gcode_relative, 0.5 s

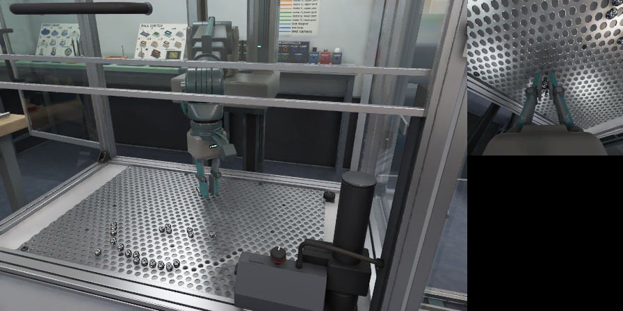R 617 179 27, 0 0 -100, 74 -67 0, 11. Camera 1221 408 382, -88 -25 -39, -27 96 0

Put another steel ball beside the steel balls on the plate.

G91 G1 X0.0 Y0.0 Z-6.4 A0.0 B0.0 C0.0 S19.0
